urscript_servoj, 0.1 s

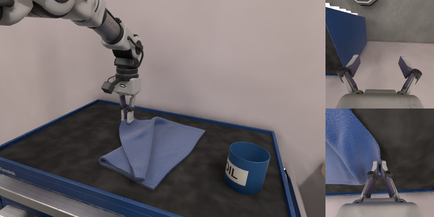R joints 113 -1 50 0 -63 3, 726 -240 36, 0 0 -100, 4 100 0, 6. L joints 151 0 94 0 -57 0, 564 248 198, 0 0 -100, 0 100 0, 96. Torso joints 698. Camera 150 -551 321, 88 30 -36, 34 -94 5
servoj([1.9794, -0.0147, 0.8743, 0.0029, -1.0980, 0.0543]) # right
rq_move(238) # right
servoj([2.6339, -0.0001, 1.6384, 0.0003, -0.9930, -0.0001]) # left
rq_move(0) # left
set_torso([0.698])

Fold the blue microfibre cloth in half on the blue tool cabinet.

servoj([2.0421, 0.0216, 0.8879, -0.0364, -1.1051, -0.0657]) # right
rq_move(235) # right
servoj([2.6349, -0.0009, 1.6394, 0.0007, -0.9927, 0.0001]) # left
